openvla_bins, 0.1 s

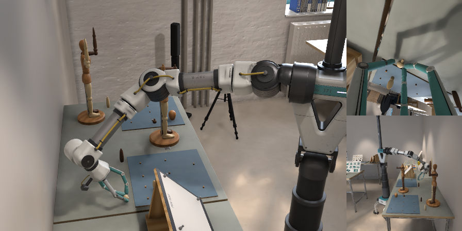R -196 313 1622, 52 63 58, -28 -51 81, 21, tips 0 -37 199, 6 3 199, -6 3 199. Base. Camera 1050, 0 -88 -47

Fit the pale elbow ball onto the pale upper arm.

128 128 128 128 128 128 31 128 128 128 128 128 128 128 128 128 128 128 128
